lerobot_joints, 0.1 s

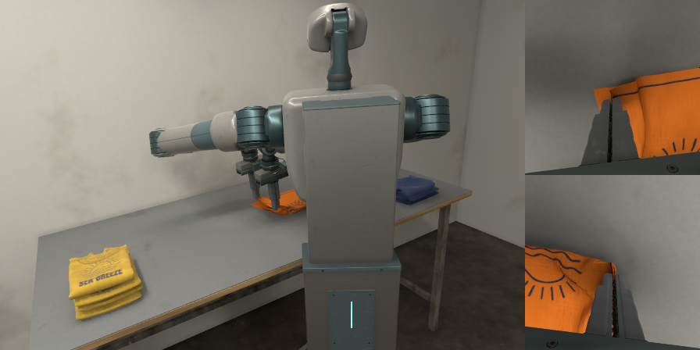R joints 70 -15 -94 95 70 -97 74, 372 219 47, 4 -6 -100, -59 80 -7, 3. L joints 69 61 -86 121 73 -80 -82, 495 310 47, 4 -6 -100, 60 -80 7, 1. Torso joints 723. Base. Camera -946 118 665, 93 10 -34, 8 -99 -8
{"right_j1.pos": 69.8, "right_j2.pos": -15.4, "right_j3.pos": -93.7, "right_j4.pos": 95.5, "right_j5.pos": 69.7, "right_j6.pos": -97.4, "right_j7.pos": 74.4, "right_grip.pos": 2, "left_j1.pos": 68.9, "left_j2.pos": 60.9, "left_j3.pos": -85.5, "left_j4.pos": 121.5, "left_j5.pos": 73.1, "left_j6.pos": -79.5, "left_j7.pos": -82.2, "left_grip.pos": 1, "t1.pos": 722.7, "forward.pos": 0.0, "left.pos": 0.0, "turn_left.pos": 0.0}

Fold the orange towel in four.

{"right_j1.pos": 69.6, "right_j2.pos": -16.5, "right_j3.pos": -94.6, "right_j4.pos": 94.2, "right_j5.pos": 69.2, "right_j6.pos": -97.6, "right_j7.pos": 74.6, "right_grip.pos": 4, "left_j1.pos": 67.7, "left_j2.pos": 62.2, "left_j3.pos": -85.6, "left_j4.pos": 121.7, "left_j5.pos": 72.2, "left_j6.pos": -77.5, "left_j7.pos": -83.0, "left_grip.pos": 0, "t1.pos": 722.7, "forward.pos": -0.1, "left.pos": 0.0, "turn_left.pos": 0.0}
